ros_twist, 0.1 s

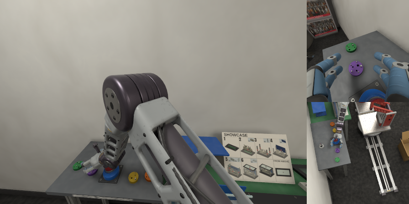R 686 581 978, 36 74 -57, 90 -44 -2, 79, tips 18 -48 147, 18 47 147, -18 48 147, -18 -48 147. Camera 257 196 1511, 94 6 -34, 6 -100 0

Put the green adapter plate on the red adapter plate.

twist: {linear: {x: 0.007, y: 0.073, z: -0.008}, angular: {x: -0.03, y: 0.02, z: -0.52}}
gripper: {position: 0.080}
thumb: {thumb_x: 0.000, thumb_y: 0.000, thumb_z: 0.000}
index: {index_x: 0.000, index_y: 0.000, index_z: 0.000}
middle: {middle_x: 0.000, middle_y: 0.000, middle_z: 0.000}
ring: {ring_x: 0.000, ring_y: 0.000, ring_z: 0.000}
